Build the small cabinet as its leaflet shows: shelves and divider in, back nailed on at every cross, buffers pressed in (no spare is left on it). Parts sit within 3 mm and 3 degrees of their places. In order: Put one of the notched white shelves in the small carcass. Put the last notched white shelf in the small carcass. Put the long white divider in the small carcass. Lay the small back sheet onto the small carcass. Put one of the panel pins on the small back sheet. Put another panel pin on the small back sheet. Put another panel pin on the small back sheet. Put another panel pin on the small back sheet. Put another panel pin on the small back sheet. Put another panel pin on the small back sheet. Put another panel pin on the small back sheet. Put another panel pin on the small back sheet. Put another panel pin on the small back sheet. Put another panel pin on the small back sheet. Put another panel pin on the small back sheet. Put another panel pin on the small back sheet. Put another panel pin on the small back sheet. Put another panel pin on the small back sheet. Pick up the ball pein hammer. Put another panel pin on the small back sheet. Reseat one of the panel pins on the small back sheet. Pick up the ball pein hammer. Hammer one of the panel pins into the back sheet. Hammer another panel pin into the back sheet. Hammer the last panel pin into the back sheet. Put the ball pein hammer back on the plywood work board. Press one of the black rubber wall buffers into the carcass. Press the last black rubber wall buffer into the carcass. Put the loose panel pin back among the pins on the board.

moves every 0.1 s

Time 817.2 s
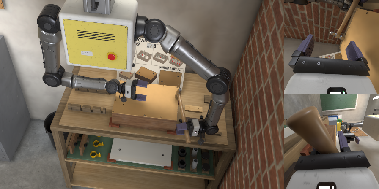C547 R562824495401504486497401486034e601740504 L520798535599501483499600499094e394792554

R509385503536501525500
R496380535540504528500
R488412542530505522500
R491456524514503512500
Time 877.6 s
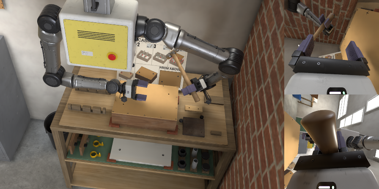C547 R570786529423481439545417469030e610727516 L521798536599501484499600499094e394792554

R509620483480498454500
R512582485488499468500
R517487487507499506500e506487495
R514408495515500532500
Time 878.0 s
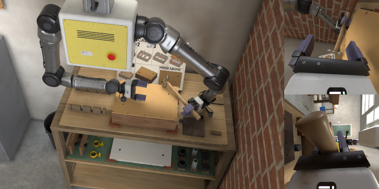C547 R574818522421502438509401485030e602744514 L520798536599501484499600499094e394792554

R493378516520503544500
R472393532520505542500
R474438525511504526500
R489477509
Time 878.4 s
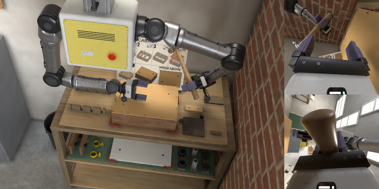C547 R569780529424478439552423463030e613717520 L521798536599501484499600499094e394792554

R499496500500501502500
hold
R502513499500499495500
R509557494492496478500
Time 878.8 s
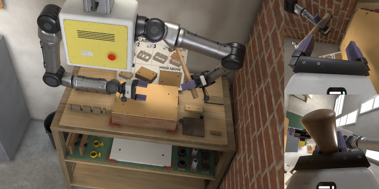C547 R568778530424476440554424463030e613719520 L520798535599501483499600499094e394792554

R513598488483495462500
R511618485479497455500
R509610484483499457500
R513528485500499490500e492514497
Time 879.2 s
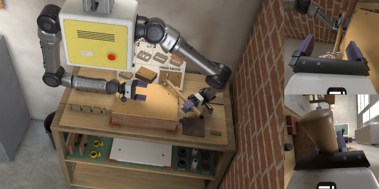C547 R573817525421499439507401492030e600748516 L520798535599501483499600499094e394792554

R517434486514499524500
R503381506520501542500
R480378531522504545500
R473417533515504533500
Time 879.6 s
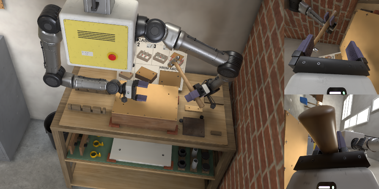C547 R575792524422487439538412472030e612722518 L521798535599500483499600499094e394791554

R485463516506502516500
hold
hold
hold
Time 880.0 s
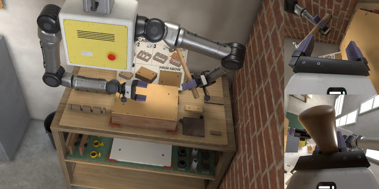C547 R569778530424475439554424464030e613718520 L520798535599501483499600499094e394792554

hold
R504547493494497482500
R508595487484495462500
R507623482477497452500
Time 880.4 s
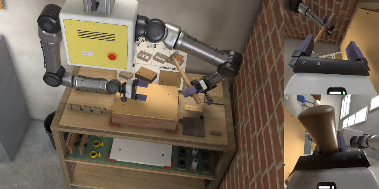C547 R571789529423484439540413472030e609731516 L521798535599501483499600499094e394792554

R508618482480499454500
R516540484497499485500e488522497
R521442486514499521500
R507384506520500540500
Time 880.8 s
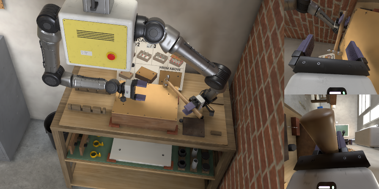C547 R574818523421502439507401488030e604740514 L520798536599501484499600499094e394791554

R480375533522504546500
R471411538516505535500
R482458520
R496490502
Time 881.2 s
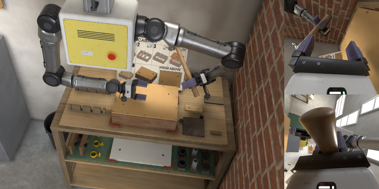C547 R569777532424477439553423463030e614717521 L520798536599501484499600500094e394792554

R500498498500500501500
R501500500
R504533495496497488500
R508580486487495469500
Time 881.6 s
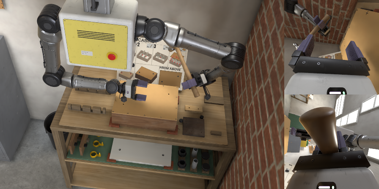C547 R570781531424479439548419468030e613720519 L521798536599501484499600499094e394791554

R509613480480496456500
R509622480480498453500
R513575482490499471500
R519479484509500509500e510480494
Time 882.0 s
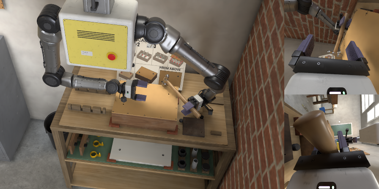C547 R573822524421504439501400491035e600747516 L520798535599501484499600499094e394791554

R514402496516500534500
R491377523520502543500
R471393541519505540500
R475438530510504525500
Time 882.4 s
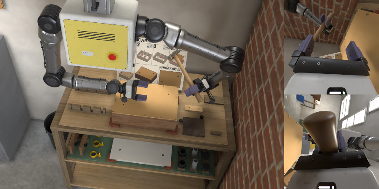C547 R572782530423481438546418467030e613719520 L521798535599501484499600499094e394792554

R490477510
hold
hold
hold
